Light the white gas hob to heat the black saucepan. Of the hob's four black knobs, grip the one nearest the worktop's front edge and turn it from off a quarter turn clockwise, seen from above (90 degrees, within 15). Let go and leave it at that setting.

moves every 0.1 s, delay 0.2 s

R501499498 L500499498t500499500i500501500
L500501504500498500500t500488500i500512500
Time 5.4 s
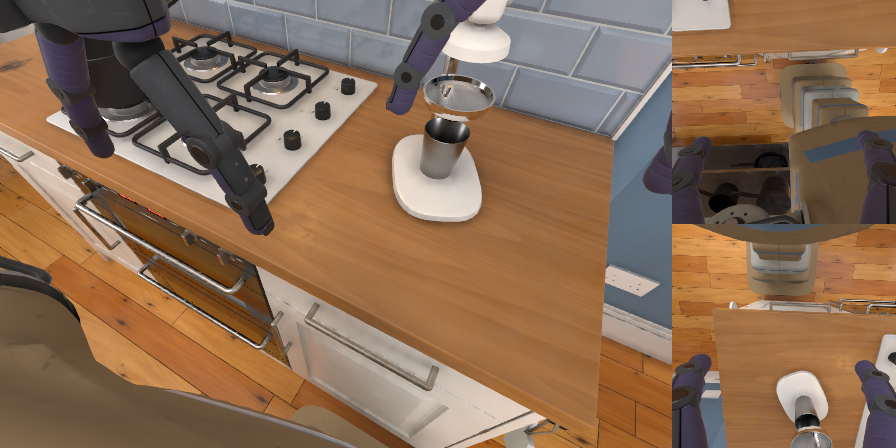C551 R525527288501600500413500549126t500426646i500574647e555479239 L471538290500600500587500451126t500575646i500426647e410473285

L499506513500496500500
L498510523500493500500t500489500i500511500
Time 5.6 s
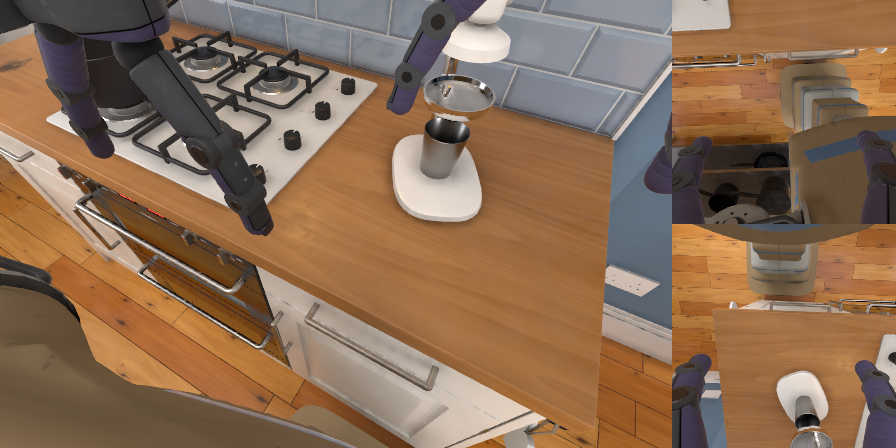C551 R525527288501600500413500549126t500426646i500574647e555479239 L471538290500600500587500451125t500571646i500429647e410473286

L496514532501490500500t500493500i500511500
L495517538501488500500t500494500i500511500
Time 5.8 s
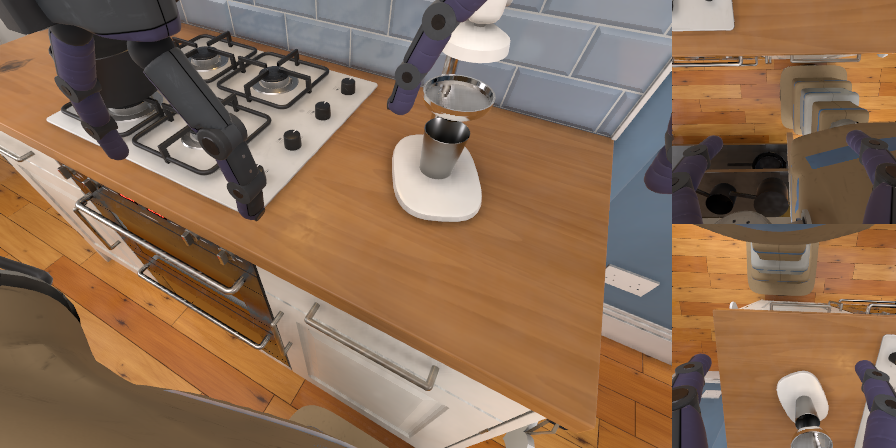C551 R525527288501600500413500549126t500426646i500574647e555479239 L471540294500600499589500454110t500564646i500437647e410473286

R500499498 L494521542501487500500t500495500i500511500
L494522544501486500500t500494500i500511500
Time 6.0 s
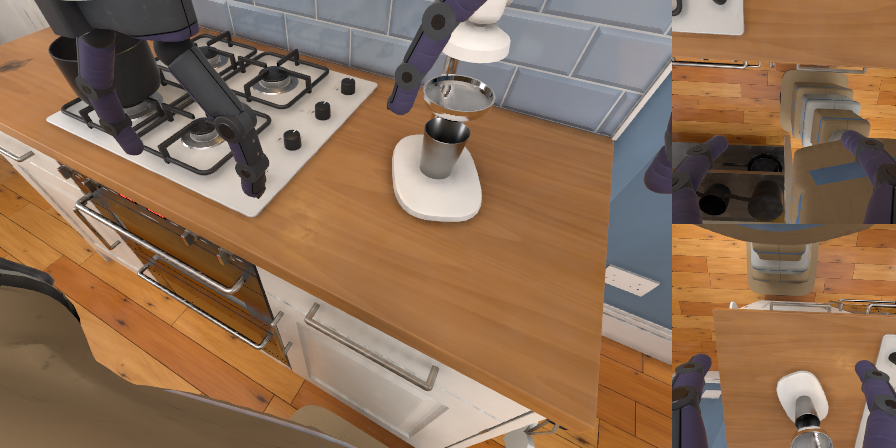C551 R525527288501600500413500549126t500426646i500574647e555479239 L470543301500600499592500461100t500559647i500443647e411474288

L494523546501485500500t500493500i500511500
L494523546502485500500t500492500i500511500e508512526
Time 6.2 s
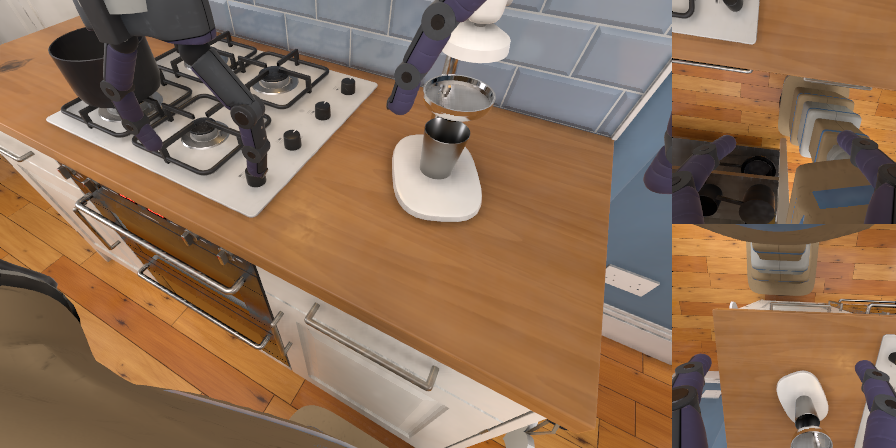C551 R525527288501600500413501549126t500426646i500574647e555479239 L468549312500600498596499472088t500555646i500451647e412476294

L494525545502485500500t500492500i500504500
L494527545502485501500t500492500i500505500
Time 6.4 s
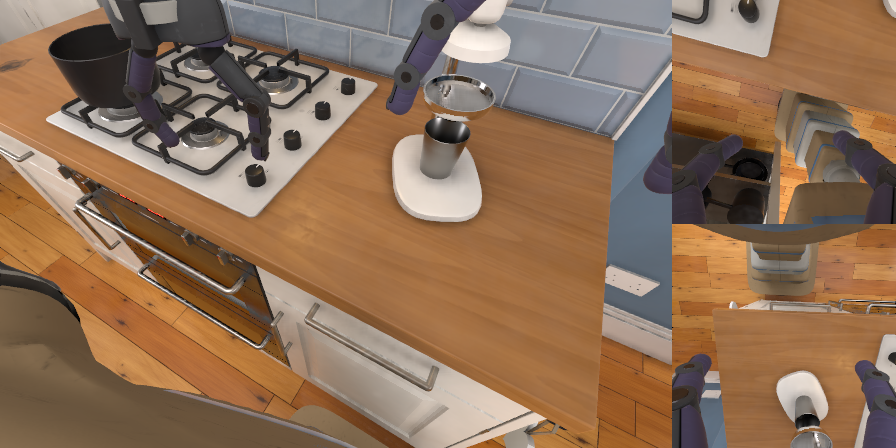C551 R525527287501600500413501549126t500426646i500574647e555479239 L467553319500600498598499480079t500551646i500456647e413477297

L494528544502485500500t500492500i500504500
L495528542502486500500t500493500
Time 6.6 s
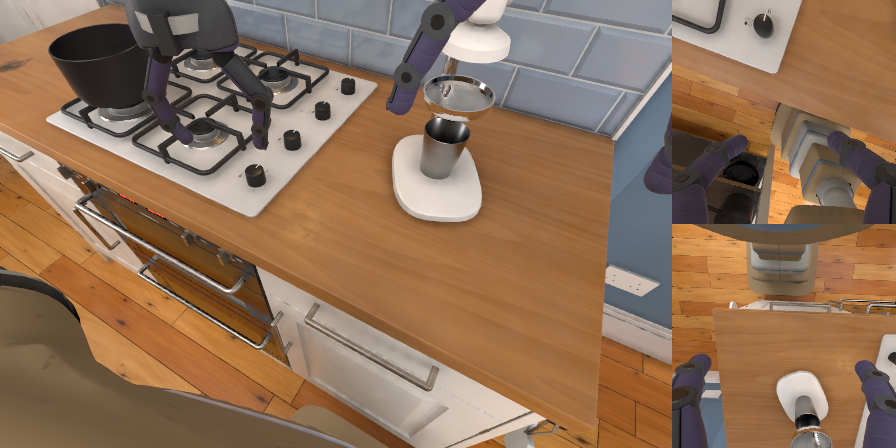C551 R525527287501600500413501549126t500426646i500574647e555479239 L465560332500600498600500493069t500545646i500459647e416481305

L496530541502485500500t500499499i500508499
L496533538502485500500t500489498i500521496
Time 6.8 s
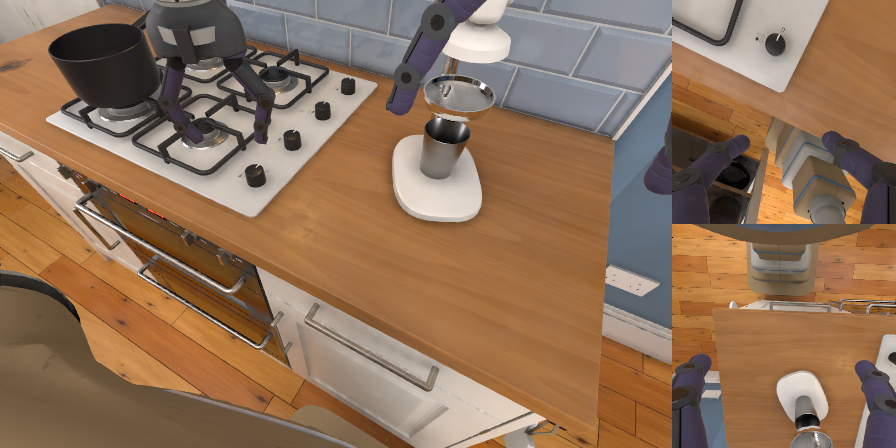C551 R525527287501600500413501549126t500426646i500574647e555479239 L464564338500600499600500501063t500541646i500462647e417483307

L496537536502485500500t500494499i500507499e508529528
L495538530501486500500t500499501i500494501
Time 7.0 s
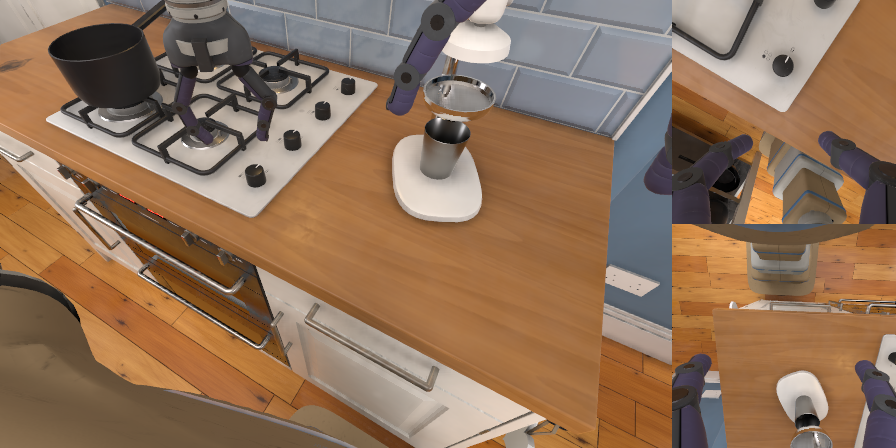C551 R525527287501600500413501549126t500426646i500574647e555479238 L463571347500600499599500511057t500540646i500466646e419486312

L496537523501488500500t500504501
L497531516502490499500i500491501
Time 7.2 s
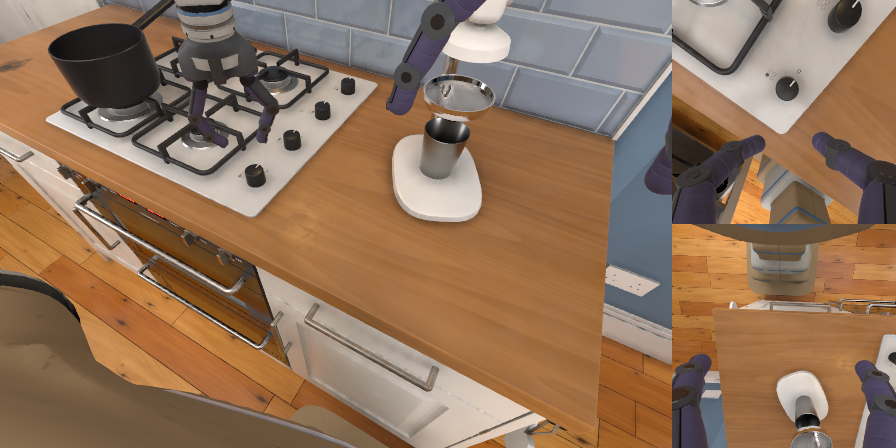C551 R525527287501600500413501549126t500426646i500574647e555479238 L461581355499600499597501523045t500534645i500472646e422494319

L499524509502492499500
L500515503501495499500
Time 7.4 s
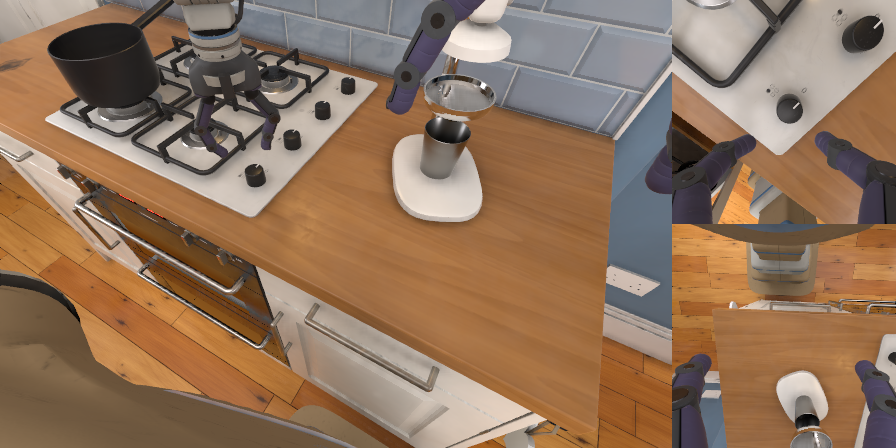C551 R525527287501600500413501549126t500426646i500574647e555479238 L461588359499600499595501530056t500537646i500465647e423498322

hold
L501500499
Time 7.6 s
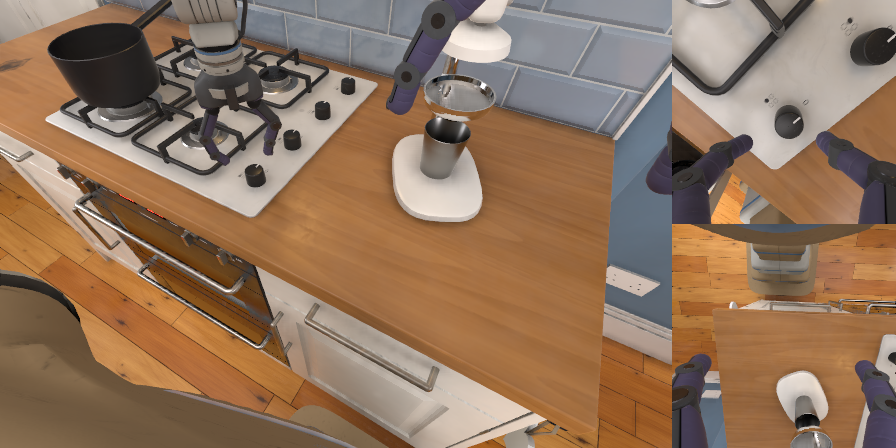C551 R525527287501600500413501549126t500426646i500574647e555479238 L460591360500600499594500534057t500537646i500464647e423499323

hold
hold
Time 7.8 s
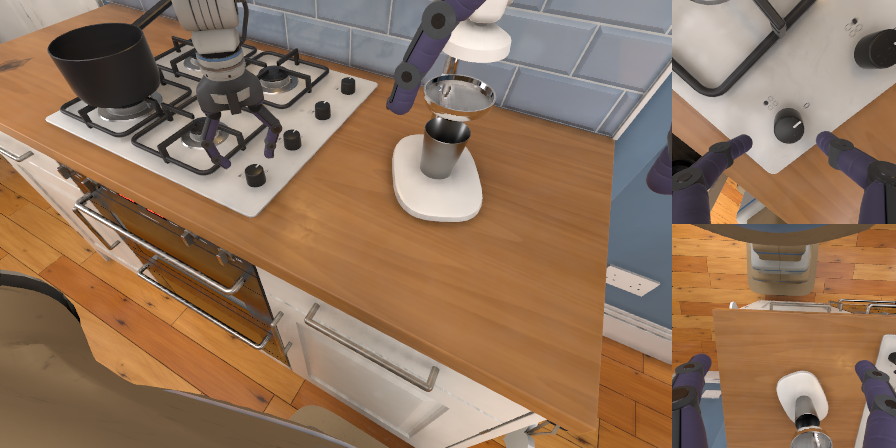C551 R525527287501600500413501549126t500426646i500574647e555479238 L460592360500600499594500535057t500537646i500463647e423500324

hold
hold
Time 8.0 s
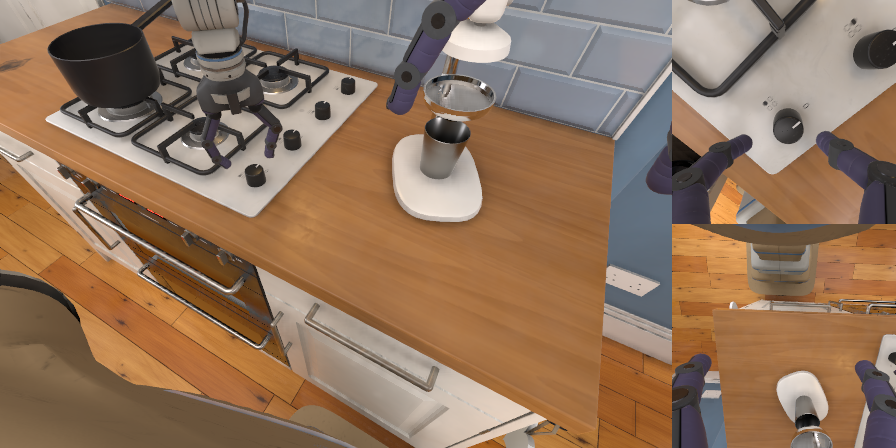C551 R525527287501600500413501549126t500426646i500574647e555479238 L460592360500600500594500535057t500537646i500463647e423500324

L501497497e500503502
L501496497
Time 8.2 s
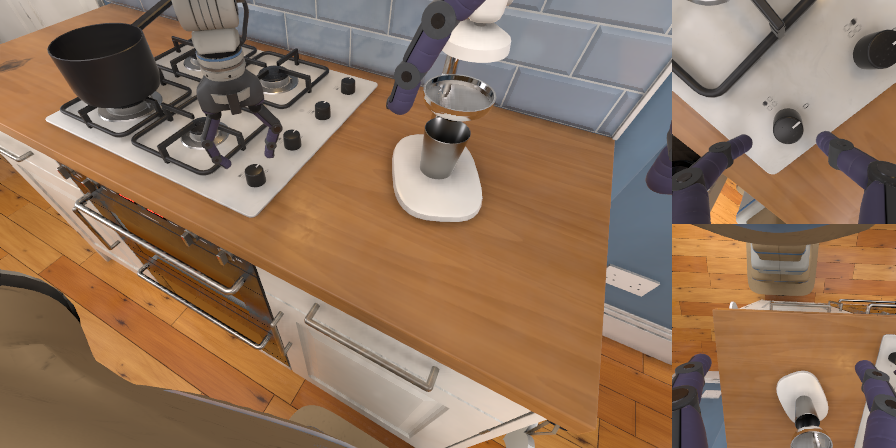C551 R525527287501600500413501549126t500426646i500574647e555479238 L461592360500600500594500535057t500537646i500463647e423500324

hold
L500498498
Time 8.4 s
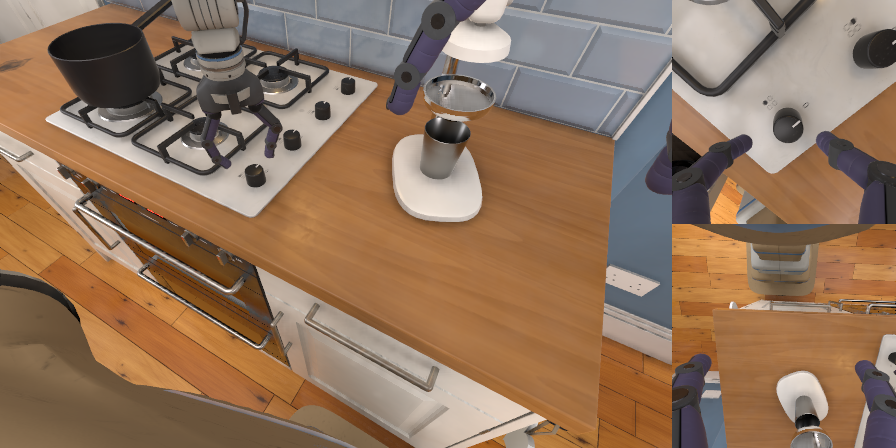C551 R525527287501600500413501549126t500426646i500574647e555479238 L461592360500600500594500535057t500537646i500463647e423501324

hold
L500499498t500495500i500505500
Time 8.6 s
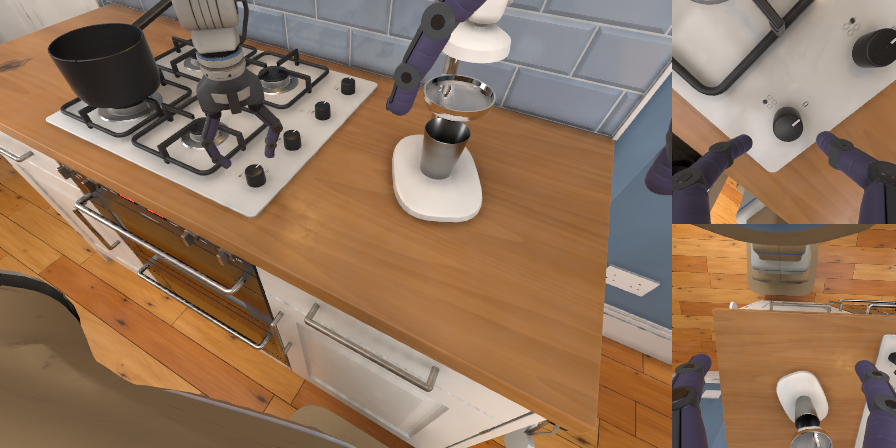C551 R525527287501600500413501549126t500426646i500574647e555479238 L461592360500600500594500535057t500537646i500463647e423501324

L501505499
L502512499t500495500i500505500
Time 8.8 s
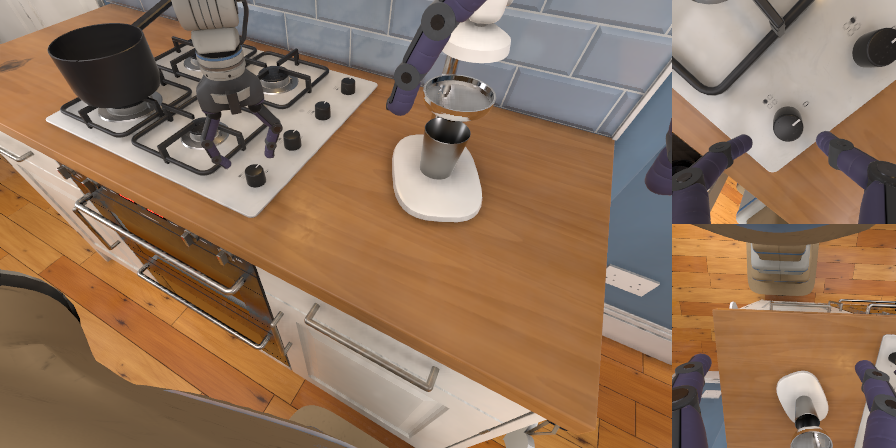C551 R525527287501600500413501549126t500426646i500574647e555479238 L461592360500600500594500534056t500537646i500464647e422501324

L502517499t500495500i500505500
L502517498t500495500i500505500
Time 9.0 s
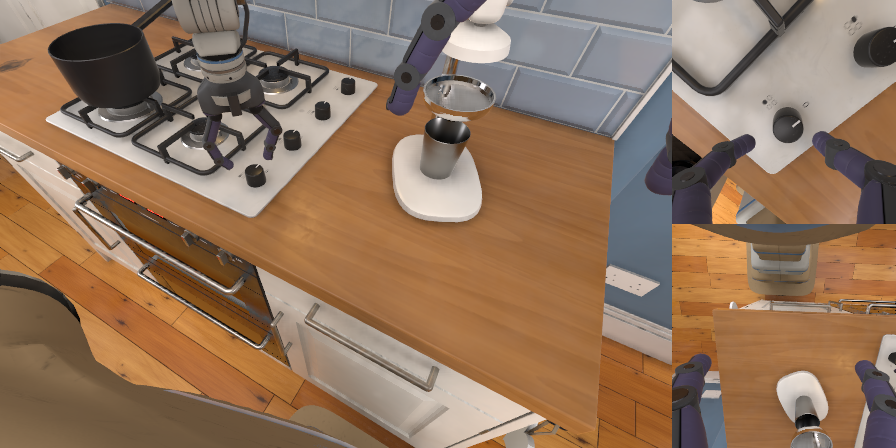C551 R525527287501600500413501549126t500426646i500574647e555479238 L461595360500600500594500534049t500533646i500467647e423502325

L502514498501499501500t500495500i500505500
L502511498t500495500i500505500
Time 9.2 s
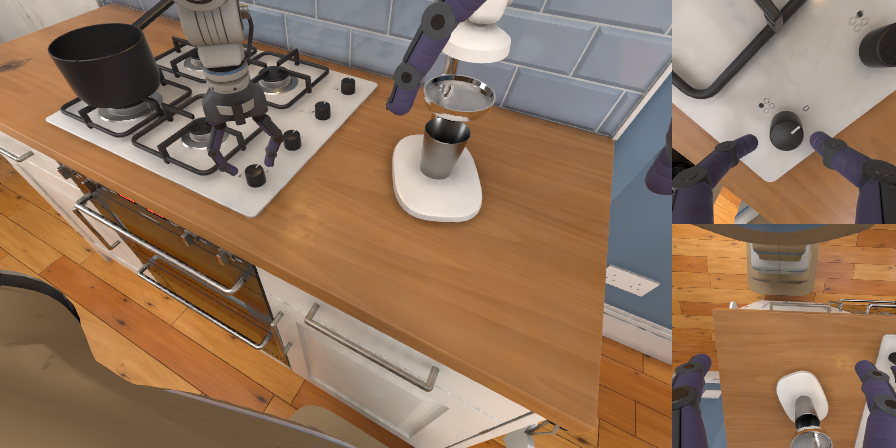C551 R525527287501600500413501549126t500426646i500574647e555479238 L461598360500600500594500535045t500531646i500469647e423503325

L501507499t500495500i500505500
L501504499t500495500i500505500
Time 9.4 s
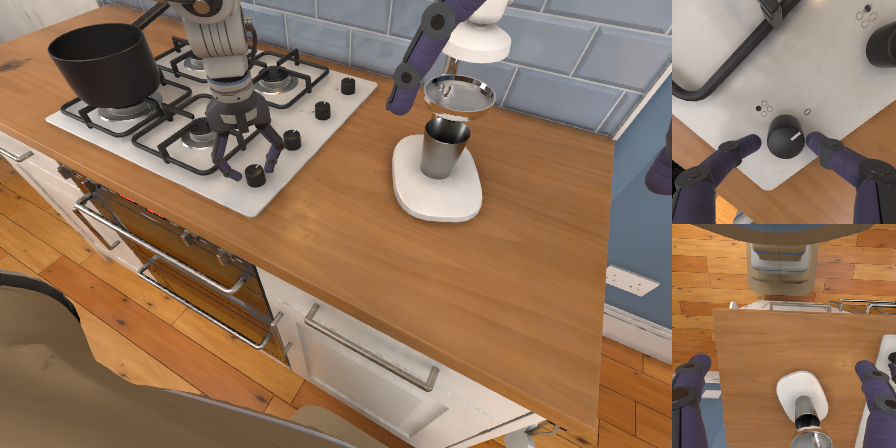C551 R525527287501600500413501549126t500426646i500574647e555479238 L462601360499600500594501535039t500528646i500472647e424505326

Lt500499500i500505500
Lt500501500i500502500
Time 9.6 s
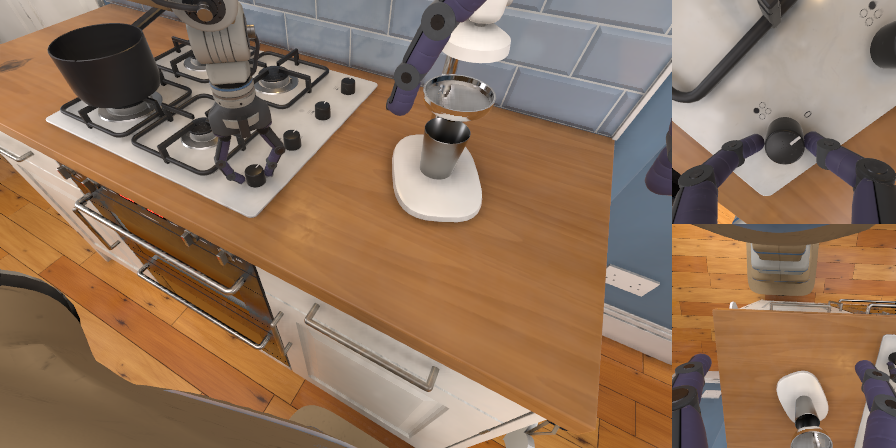C551 R525527287501600500413501549126t500426646i500574647e555479238 L462602360499600500594501535032t500525646i500476647e425506327

Lt500490496i500514495
L500499499500502500500t500478492i500528488
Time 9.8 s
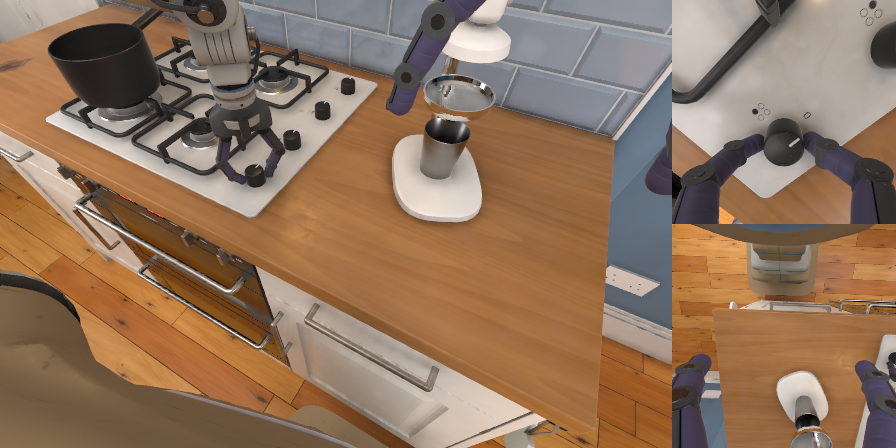C551 R525527287501600500413501549126t500426646i500574647e555479238 L462603360499600500594501535032t500525647i500476647e425506327

L500499499500510500500t500470486i500539479
L500498498500519500500t500472487
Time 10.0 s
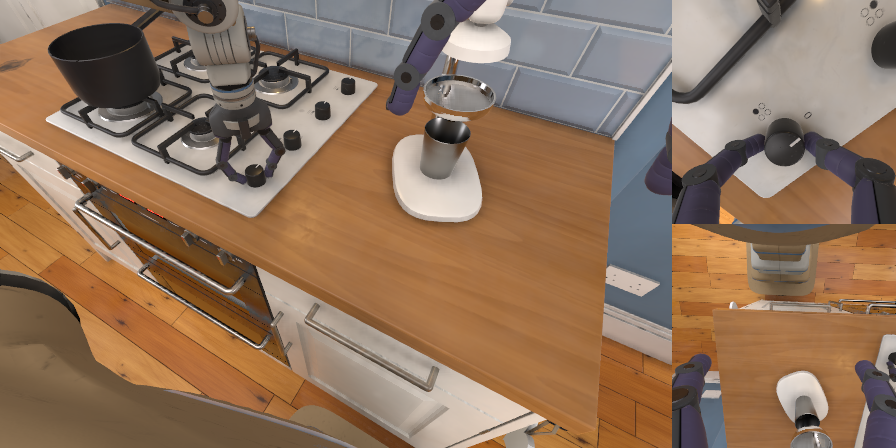C551 R525527287501600500413501549126t500426646i500574647e555479238 L462603360499600500594500535030t500524646i500478646e425506327

L500498498500530500500
L500497499500538500500e503498499
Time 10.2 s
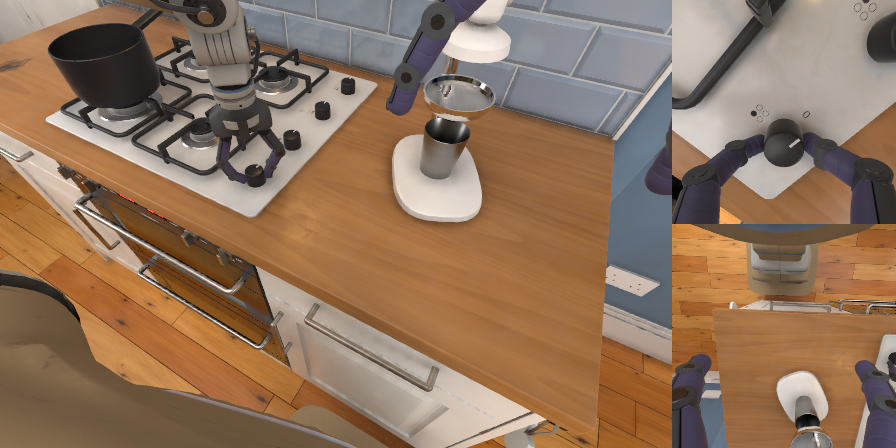C551 R525527287501600500413501549126t500426646i500574647e555479238 L462603360499600500596500527028t500522645i500478646e425506327

L500497498500542500500t500473488
L500498498500542500500
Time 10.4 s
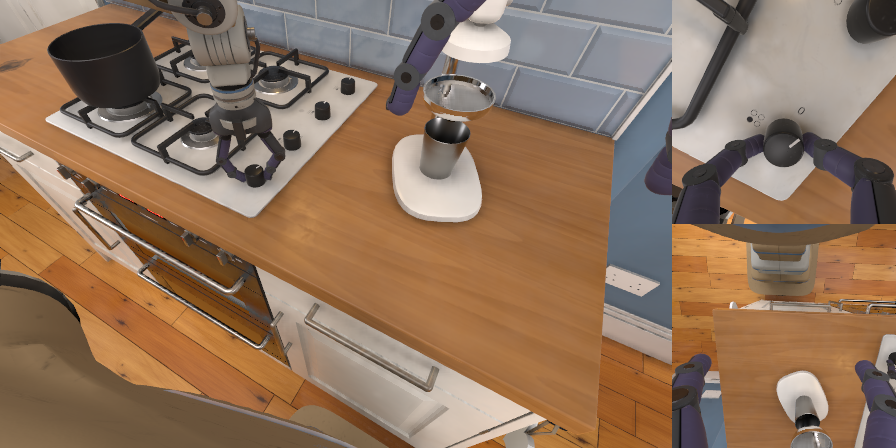C551 R525527287501600500413501549126t500426646i500574647e555479238 L462603360499600500600501504028t500522645i500478646e425505327

L500498498500542500500e503498501
L500497498500542500500e501501502
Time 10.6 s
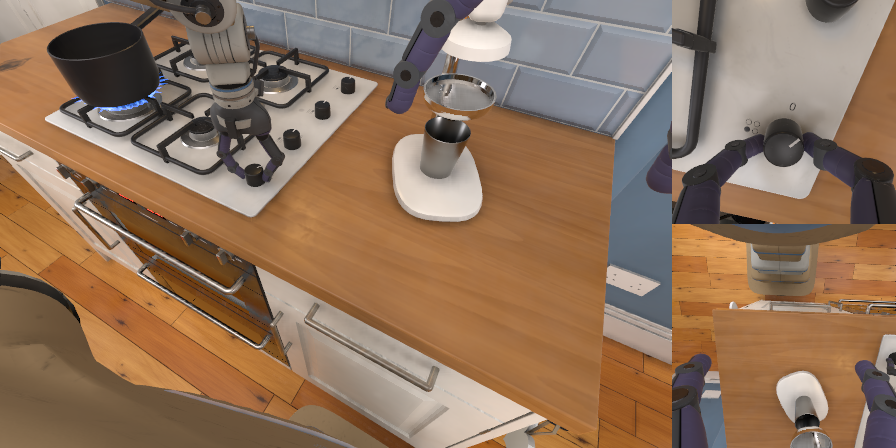C551 R525527287501600500413501549126t500426646i500574647e555479238 L462602360499600500597501474028t500522645i500478646e426504326

L500498499500543500500
L501498498500543500500
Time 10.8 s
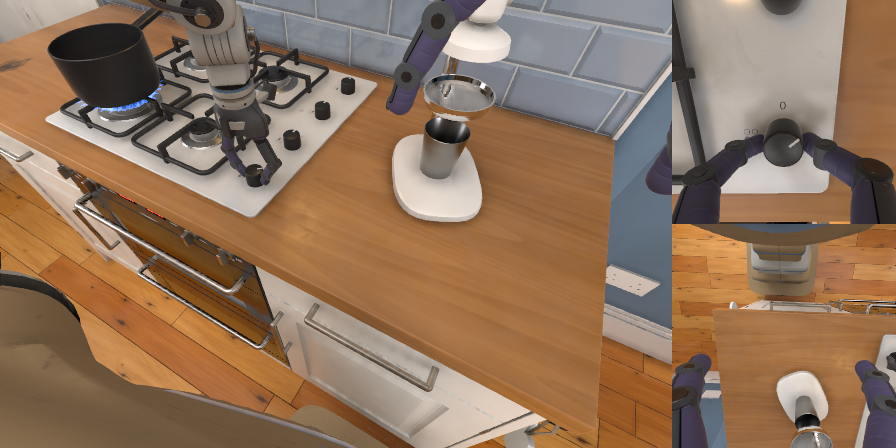C551 R525528287501600500413500549126t500426646i500574647e555479238 L462603360499600500581501441028t500522645i500478646e426504326

L501497498500536500500
L501497498500529500500
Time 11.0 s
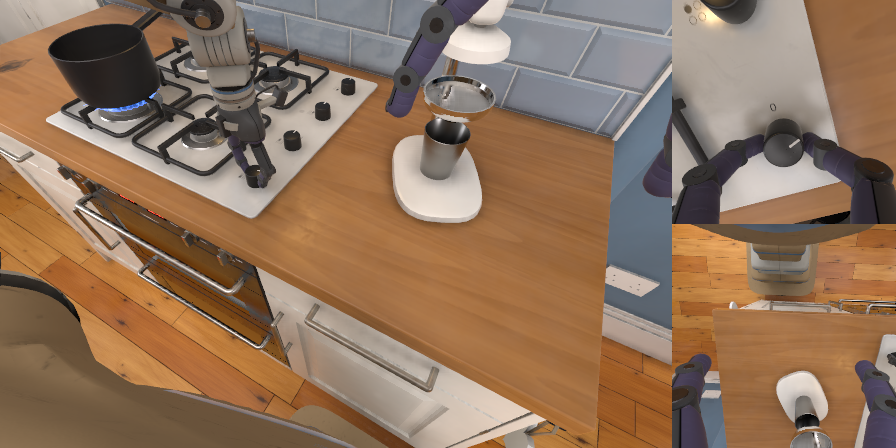C551 R525528287501600500413501549126t500426646i500574647e555479238 L463603360499600500558501419028t500522645i500478646e427503326

L501497498500517500500
L501497498500507500500
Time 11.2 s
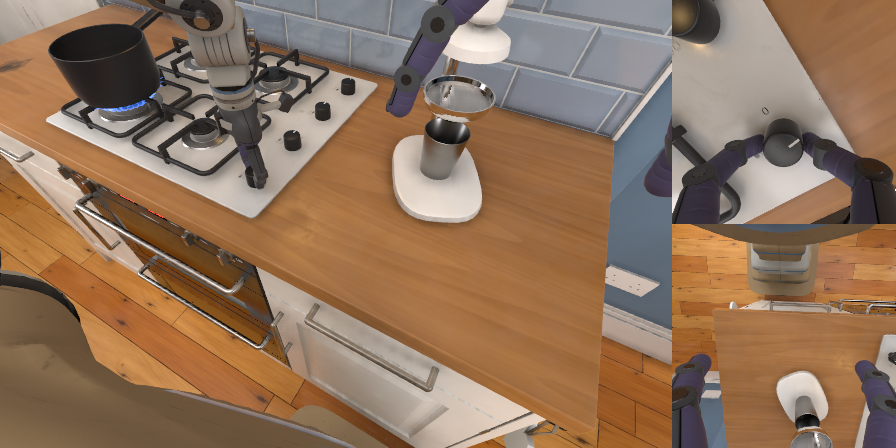C551 R525528287501600500413501549126t500426646i500574647e555479238 L463603360499600500544501410027t500522645i500478646e428502326

hold
hold
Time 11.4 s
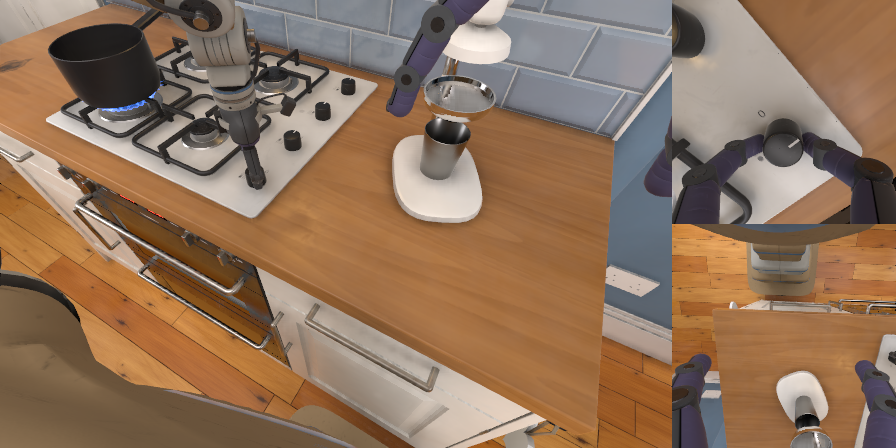C551 R525528287501600500413501549126t500426646i500574647e555479238 L463603359499600501534501406027t500522645i500478646e428501325

L501495498t500485494i500523491
L501492498t500499500i500503500
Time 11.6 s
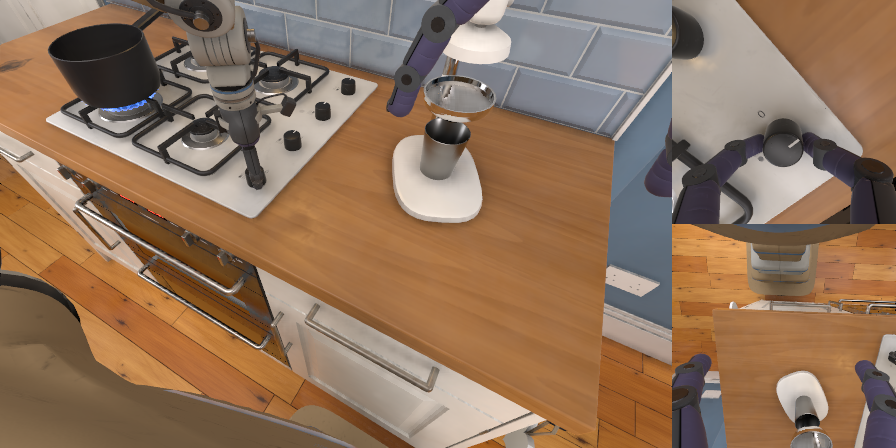C551 R525528287501600500413501549126t500426646i500574647e555479238 L463603359499600501534501406027t500522645i500478646e428501325

L500484496t500502500i500498500
L499474493t500504500i500497500e494490492
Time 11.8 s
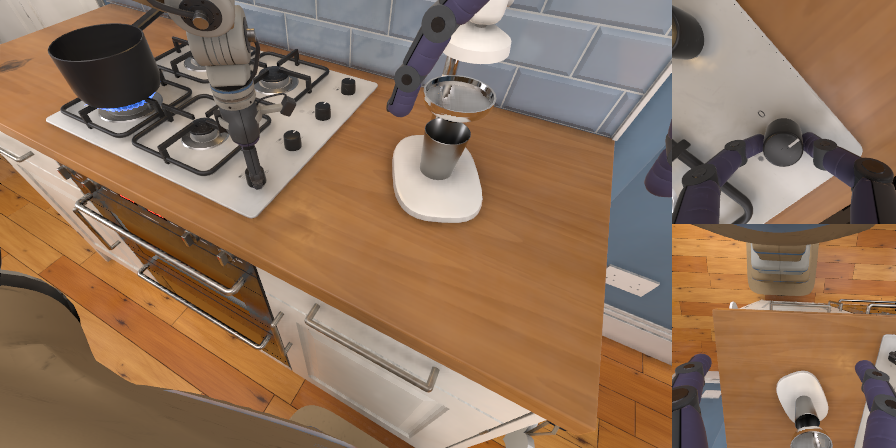C551 R525528287501600500413501549126t500426646i500574647e555479238 L463603359499600500534501406028t500522645i500477646e428501325

L497466487t500510500i500492499
L496461482t500521500i500479499
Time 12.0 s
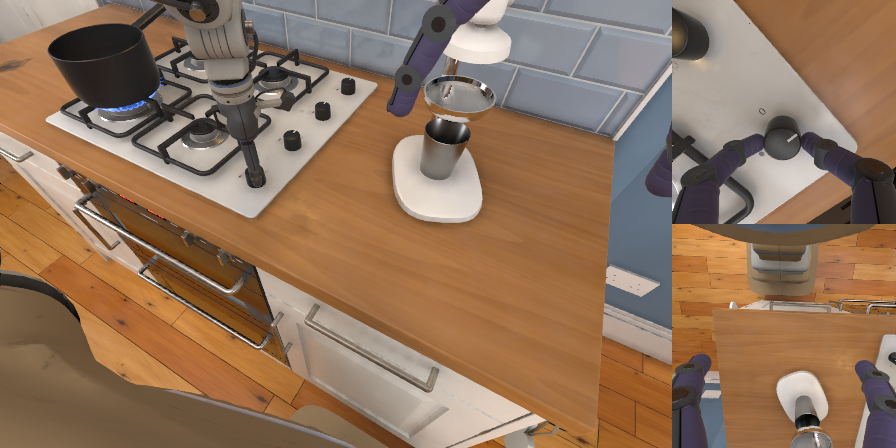C551 R525528287501600500413501549126t500426646i500574647e555478238 L463599359499600501534501406032t500523645i500475647e428500324

L493459475t500521501i500479500
L492460469t500515500
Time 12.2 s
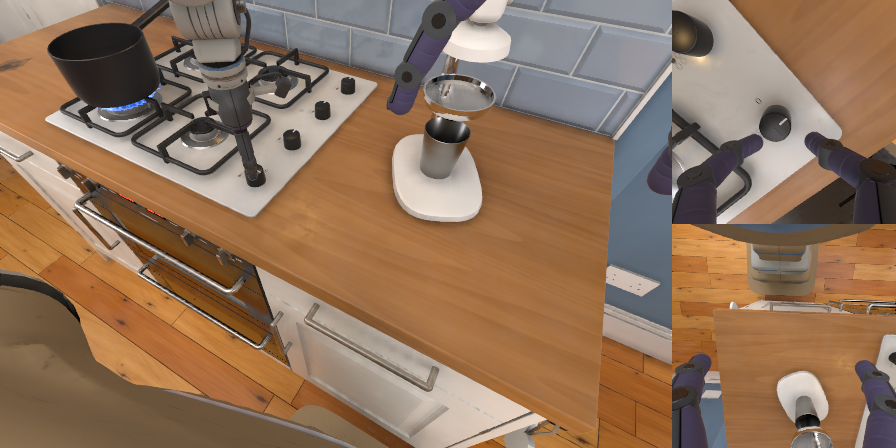C551 R525527287501600500413501549126t500426646i500574647e555479238 L462592356500600501534501406041t500529646i500471647e425496322

L491465464
L490471463e478488480
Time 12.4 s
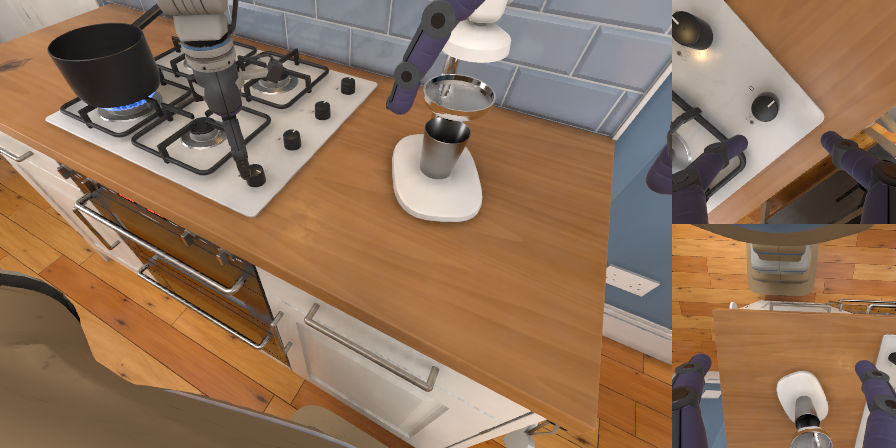C551 R525527287501600500413501549126t500426646i500574647e555479238 L461584351500600501534501406071t500544646i500456647e422491317

L491479468
L493485474
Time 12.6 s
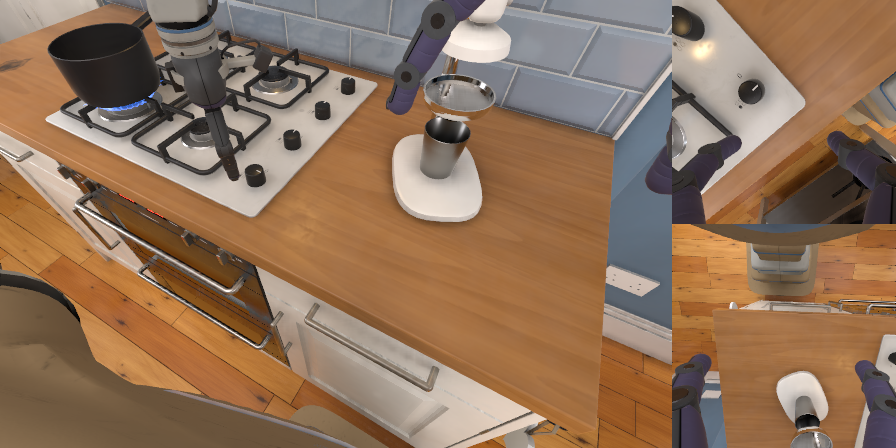C551 R525527287501600500413501549126t500426646i500574647e555479238 L459577344500600502534501406078t500548646i500453647e417487312

L496493485
hold
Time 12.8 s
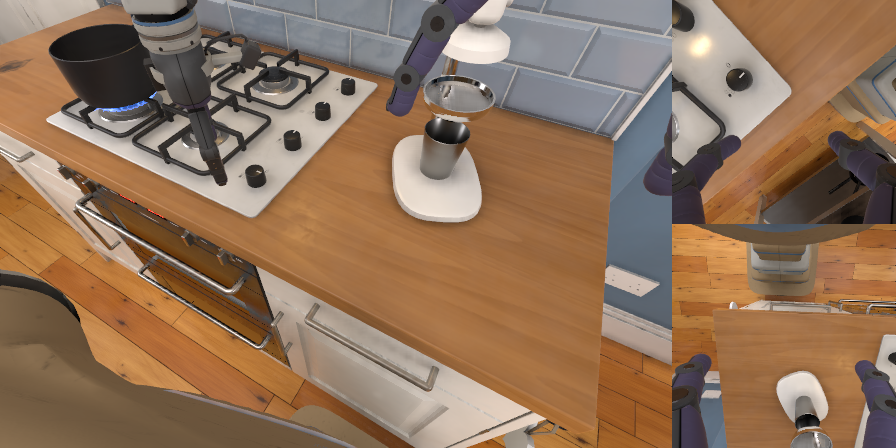C551 R525528287501600500413501549126t500426646i500574647e555479239 L457574338500600501534501406079t500548646i500453647e412486308

hold
hold
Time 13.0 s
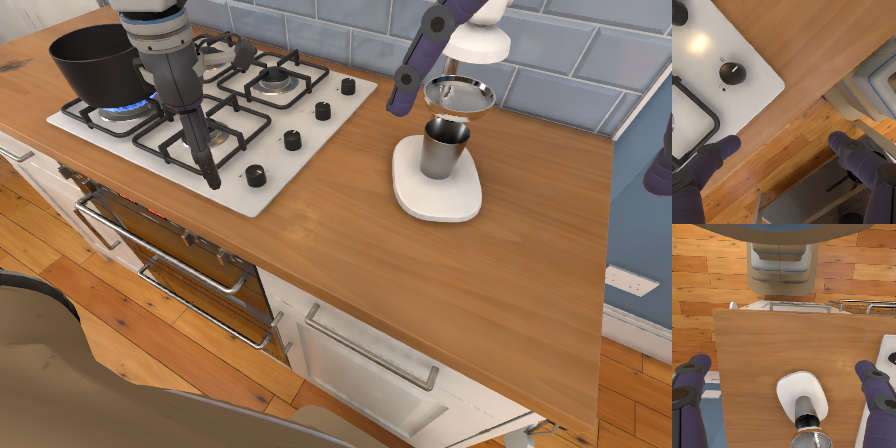C551 R525528287501600500413501549126t500426646i500574647e555479239 L456573336500600501534501406079t500548646i500453647e410485306

hold
hold
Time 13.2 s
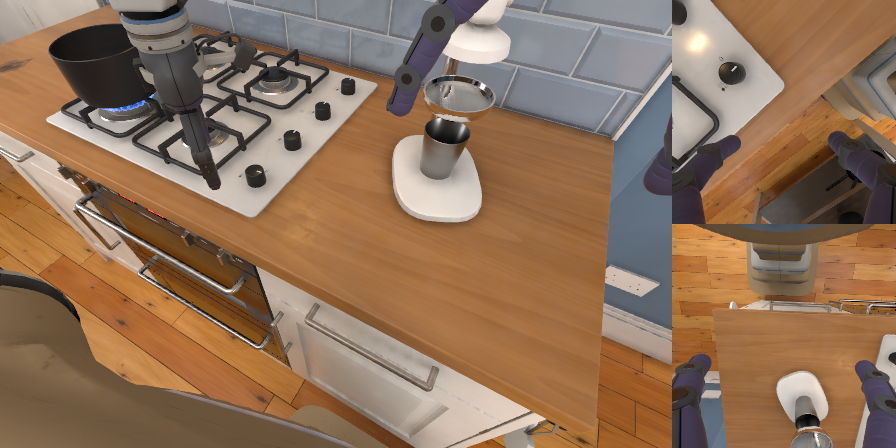C551 R525528287501600500413501549126t500426646i500574647e555479239 L456573336499600501534501406079t500548646i500453647e410485306

hold
hold
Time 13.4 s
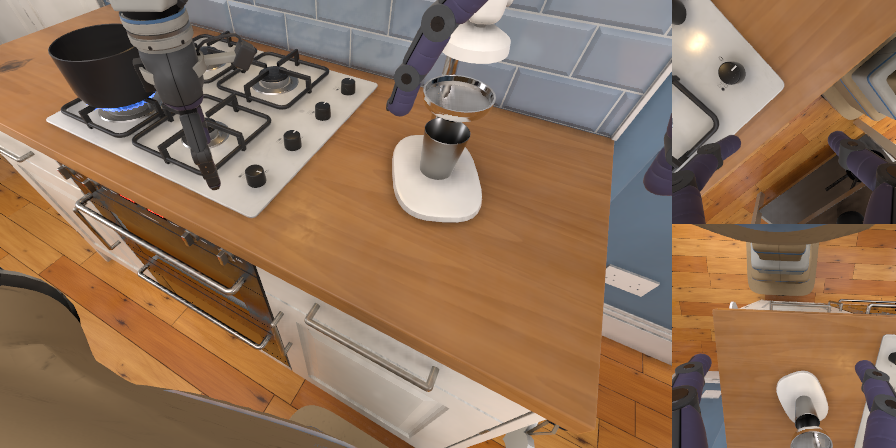C551 R525528287501600500413501549126t500426646i500574647e555479239 L456573336499600500534501406079t500548646i500453647e411485306

hold
hold
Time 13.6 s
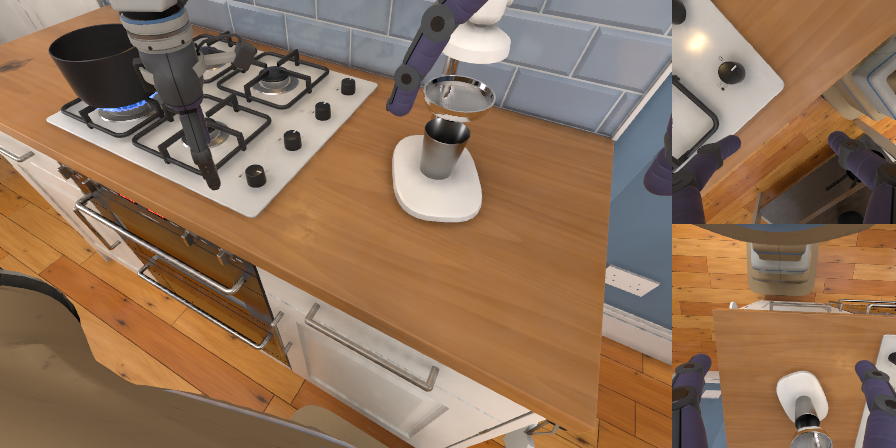C551 R525528287501600500413501549126t500426646i500574647e555479239 L456573336499600500534501406079t500548646i500453647e411485306

hold
hold
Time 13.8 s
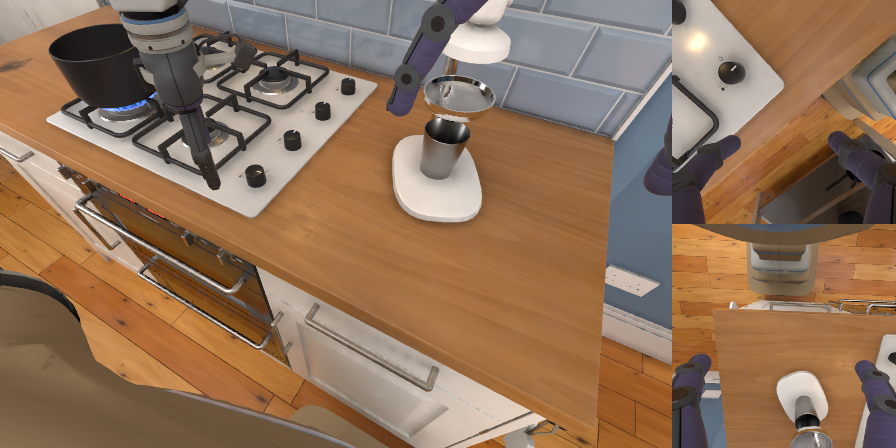C551 R525528287501600500413501549126t500426646i500574647e555479239 L456573336499600500534501406079t500548646i500453647e411485306

hold
hold
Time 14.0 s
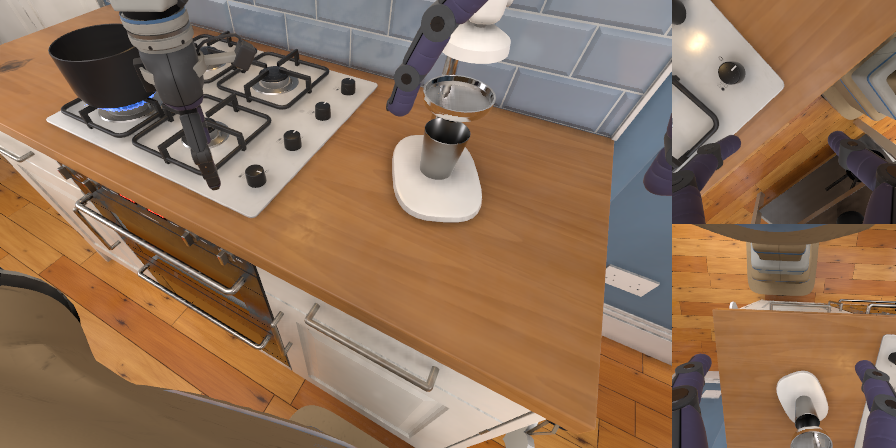C551 R525528287501600500413501549126t500426646i500574647e555479239 L456573336499600500534501406079t500548646i500453647e411485306

hold
hold
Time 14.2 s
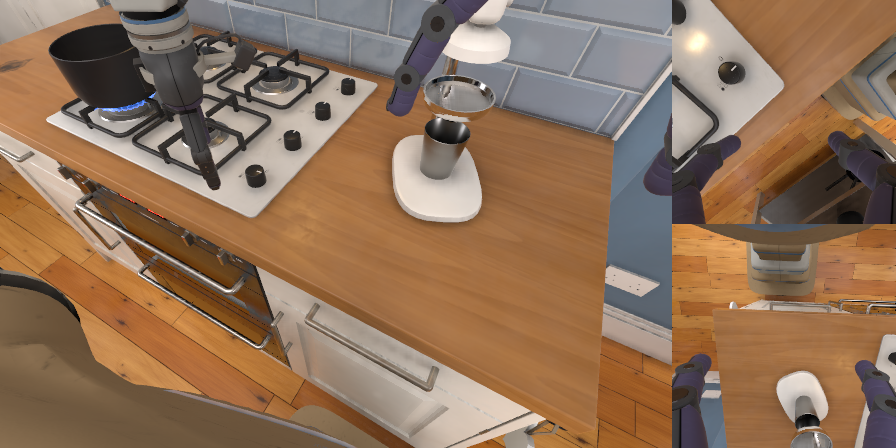C551 R525528287501600500413501549126t500426646i500574647e555479239 L456573336499600500534501406079t500548646i500453647e411485306

hold
hold
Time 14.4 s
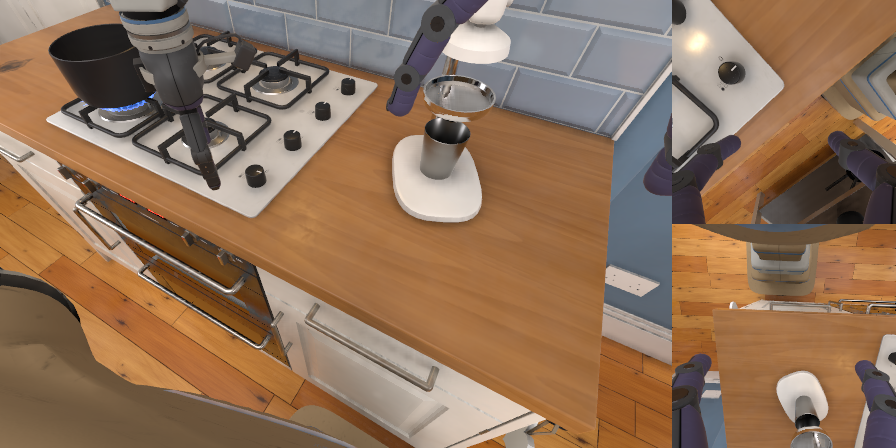C551 R525528287501600500413501549126t500426646i500574647e555479239 L456573336499600500534501406079t500548646i500453647e411485306

done
